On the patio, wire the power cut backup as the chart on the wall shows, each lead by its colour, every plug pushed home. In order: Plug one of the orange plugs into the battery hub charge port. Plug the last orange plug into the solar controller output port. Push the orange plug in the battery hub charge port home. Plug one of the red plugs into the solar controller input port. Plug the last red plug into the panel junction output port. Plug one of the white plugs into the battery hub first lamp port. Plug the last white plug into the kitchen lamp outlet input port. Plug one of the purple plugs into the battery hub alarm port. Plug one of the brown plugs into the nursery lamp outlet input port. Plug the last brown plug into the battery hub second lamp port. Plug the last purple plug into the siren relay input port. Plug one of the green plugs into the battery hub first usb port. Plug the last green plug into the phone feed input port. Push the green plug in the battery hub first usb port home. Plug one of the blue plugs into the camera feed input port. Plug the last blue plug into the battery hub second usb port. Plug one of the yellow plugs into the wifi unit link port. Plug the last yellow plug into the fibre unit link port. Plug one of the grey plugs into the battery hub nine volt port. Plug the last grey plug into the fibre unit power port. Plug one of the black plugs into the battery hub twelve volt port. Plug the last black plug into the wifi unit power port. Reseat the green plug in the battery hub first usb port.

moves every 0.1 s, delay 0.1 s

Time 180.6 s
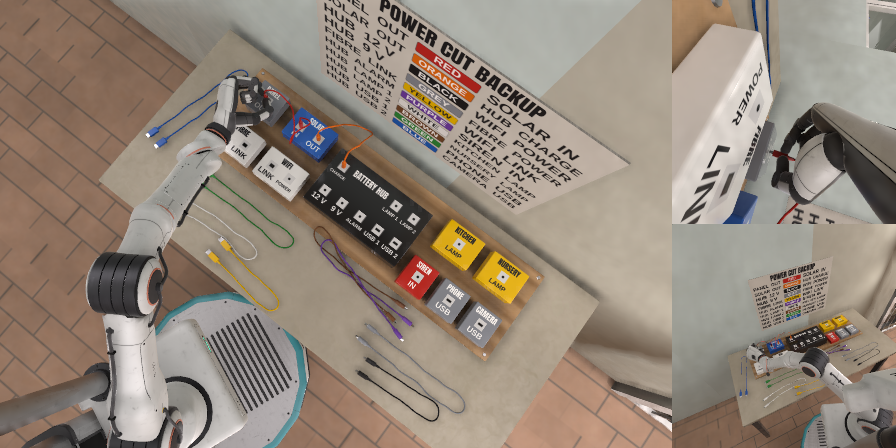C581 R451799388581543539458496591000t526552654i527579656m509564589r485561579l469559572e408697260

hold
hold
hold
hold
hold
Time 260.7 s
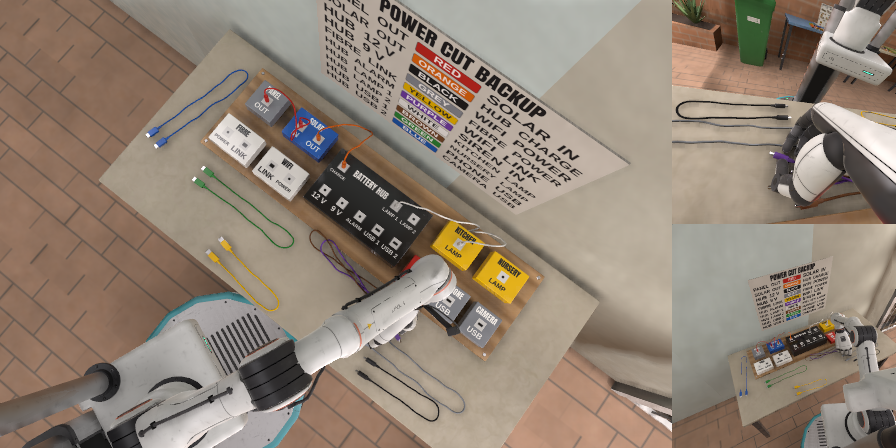C581 R535818229520595478413508452005t524548655i525586657m509562605r486557594l470555585e470703222

hold
hold
R500503500
hold
R500502500
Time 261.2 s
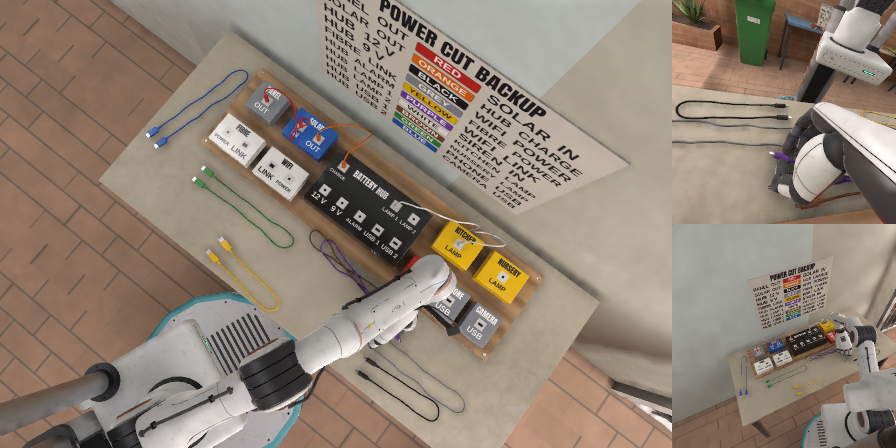C581 R535818229520595478413507452005t524548655i525586656m509562605r486557594l470555585e471704222

Ri499500500
hold
hold
hold
Rt500505499i500496500
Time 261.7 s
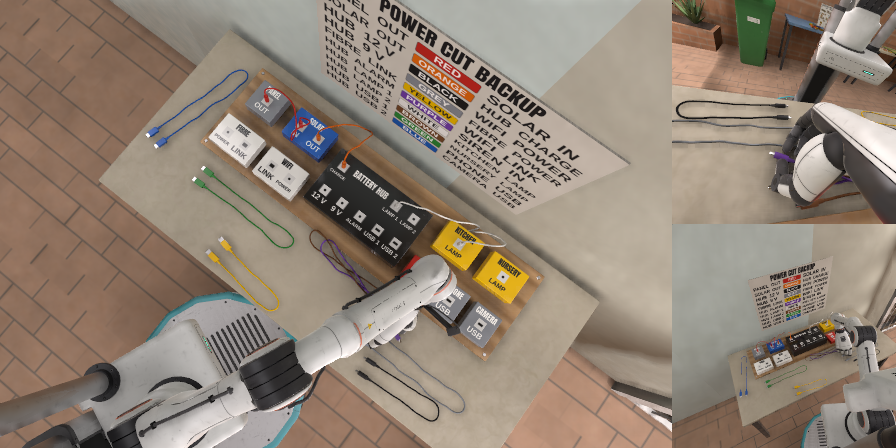C581 R535818229520595478413507452005t524548655i525586656m509562605r486557594l470555585e471704222

hold
Ri500495500
Rt500503500i500495500
hold
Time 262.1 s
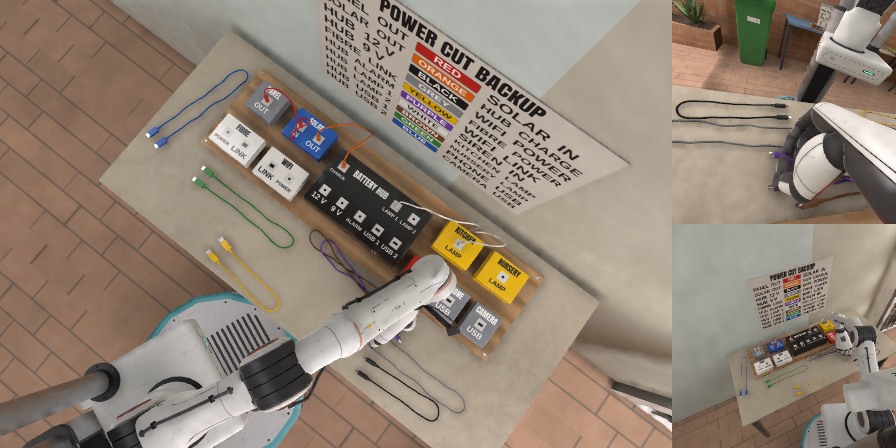C581 R535818229520595478413507452000t524552654i526582656m509562605r486557594l470555585e471704222

Rt500503500i500495500
Rt500500499i500498499
Rt501503498i501496498m500500498r500500498l500500498
Rt501504498i501495498m500499495r500500496l501500496
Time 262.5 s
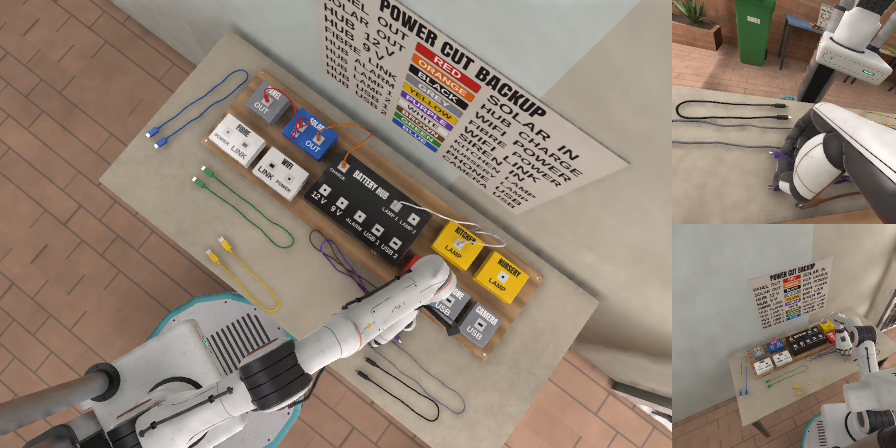C581 R535818229520595478413508452000t524553654i526580657m509562605r486557594l470555585e471704222

Rt501505498i501495498r500500496l501501496
Ri501494498m500500495r500500496l501501496
Rt500506497i501494497m500500495r500500496l501501496
Rt500507497i501493497r500500496
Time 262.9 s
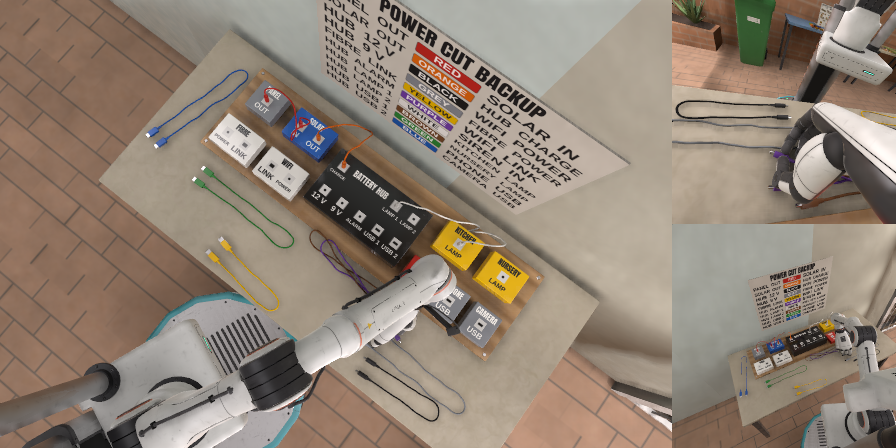C581 R535818229520595478413508452000t525553654i526579657m509562599r486557588l470556580e471704222

Rm500500496r500501496l500501497
Rm500500496r499501496l500501497
hold
Rm500501496r499501497l500501497
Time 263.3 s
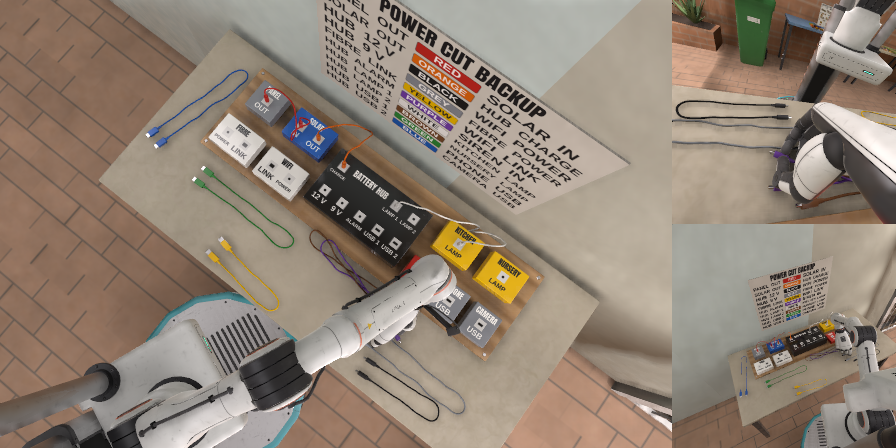C581 R535818229520595478413508452000t525553655i526579657m509562593r486558583l470558575e471704222

hold
hold
R500500500t501508496m500502499r500502498l500501499
R500498500i502492496
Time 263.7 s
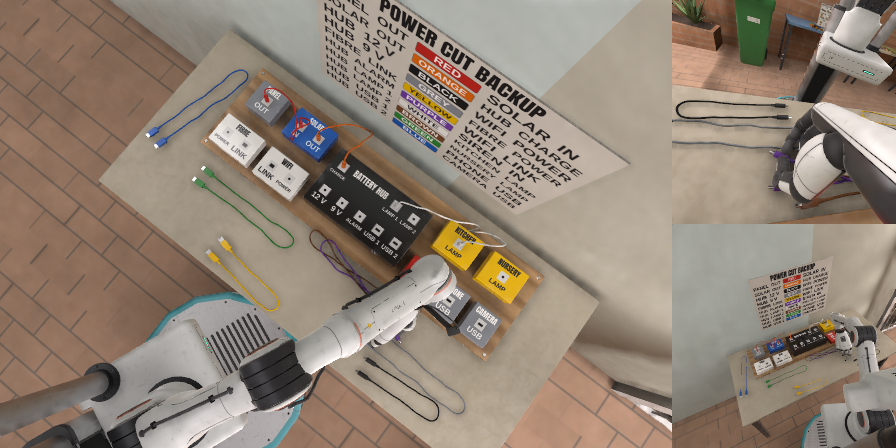C581 R535818229520595478413508452000t525553655i526579657m509563590r486559581l469559573e471704222

R500495500t500507497i501493497r500502499
R499493499t500505498i500495498r500502499
R499491499t500504498i500496498m500499500r500501500
R500490499m500499501r500500501l501499501
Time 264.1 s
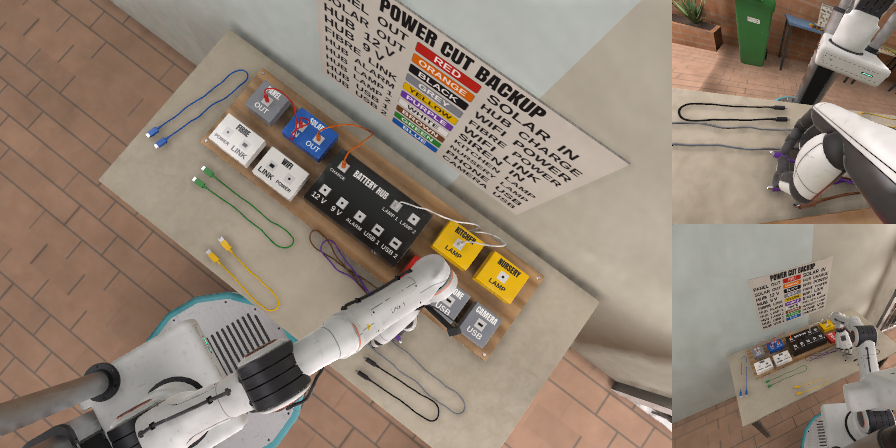C581 R535816229521595478413508452000t524553655i526579657m509564589r486561579l469560572e470702222

R500488499m500499502
R499488499
R499487499
R499488500
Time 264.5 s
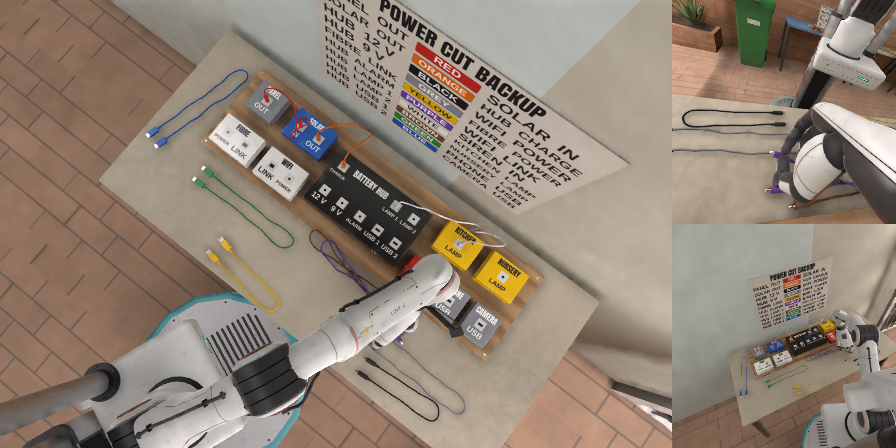C581 R535810229521595478413508452000t524553655i526579657m509563591r486561581l469559573e468699221

R499489500
R499492499
R500496499
hold
